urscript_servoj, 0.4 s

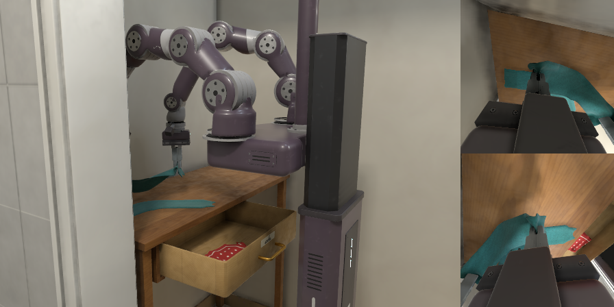R joints -20 28 38 84 -1 31 75, 437 -56 921, -1 -2 -100, -81 -59 2, 4. L joints -2 46 25 66 1 43 1, 547 173 920, 0 -1 -100, 0 -100 1, 4. Torso joints 762. Base. Camera -426 956 1203, 52 -83 -18, -85 -53 0
servoj([-0.3470, 0.4871, 0.6572, 1.4613, -0.0244, 0.5494, 1.3076]) # right
rq_move(244) # right
servoj([-0.0293, 0.7948, 0.4333, 1.1571, 0.0153, 0.7549, 0.0136]) # left
rq_move(244) # left
set_torso([0.762])
set_base([0.000, 0.000, 0.0000])

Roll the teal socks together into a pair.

servoj([-0.4736, 0.5021, 0.7479, 1.5174, -0.0272, 0.3880, 1.4479]) # right
rq_move(255) # right
servoj([0.0414, 0.7353, 0.5562, 1.2952, 0.0125, 0.5628, -0.0601]) # left
rq_move(240) # left
